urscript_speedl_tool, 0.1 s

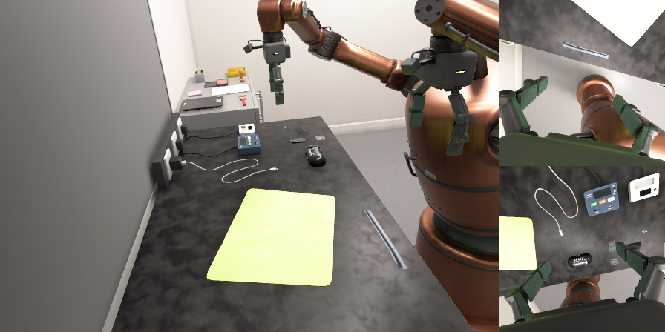R 60 348 1109, 1 100 0, -6 0 100, 138. L 358 326 652, 1 100 0, -6 0 100, 138. Camera 580, -5 48 88, 100 10 0

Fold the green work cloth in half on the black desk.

speedl(in_tool([0.001, 0.002, 0.075, 0.00, 0.00, 0.00]), a=5) # right
rq_move(0) # right
speedl(in_tool([0.001, 0.000, 0.073, 0.00, 0.00, 0.00]), a=5) # left
rq_move(0) # left
